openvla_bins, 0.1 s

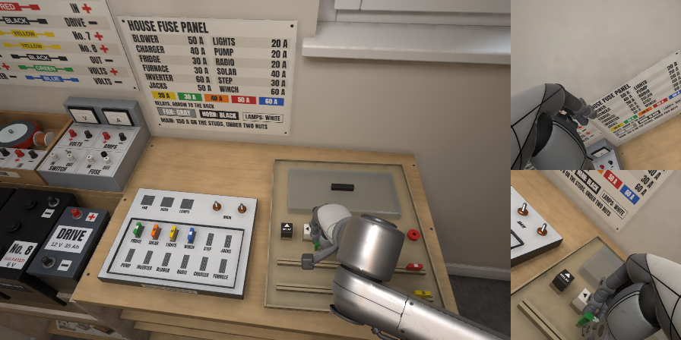R 142 158 654, 4 65 76, -11 -75 65, 3, tips 17 41 134, 26 60 135, 7 60 135, -11 47 60. L -243 -268 359, 3 65 76, -2 76 -65, 104, tips 9 10 133, 25 -112 135, 7 -113 135, -11 -113 131. Base. Camera 711, -3 -65 -76

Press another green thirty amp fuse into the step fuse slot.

119 126 129 127 120 119 1 128 128 128 128 128 128 128 128 128 128 128 128 128 128 128 128 128 128 255 128 128 128 128 128 128 128 128 128 128 128 128 128 128 128
